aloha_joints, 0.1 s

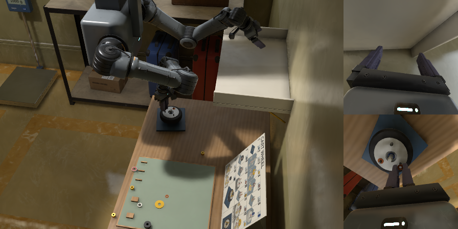R joints 70 -7 -118 105 -71 -26 54, 200 51 97, 0 0 -100, -52 -85 0, 14. L joints 46 12 -18 97 -27 -107 41, 662 243 462, 59 38 -71, -22 92 31, 94. Torso joints 618. Base. Camera 529 -1406 1459, -14 71 -69, 98 18 -2
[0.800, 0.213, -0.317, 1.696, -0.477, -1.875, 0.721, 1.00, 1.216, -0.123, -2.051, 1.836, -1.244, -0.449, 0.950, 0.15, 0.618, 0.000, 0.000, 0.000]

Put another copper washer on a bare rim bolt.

[0.800, 0.213, -0.317, 1.695, -0.478, -1.875, 0.722, 1.00, 1.197, -0.121, -2.070, 1.806, -1.217, -0.462, 0.917, 0.08, 0.618, 0.000, 0.000, 0.000]
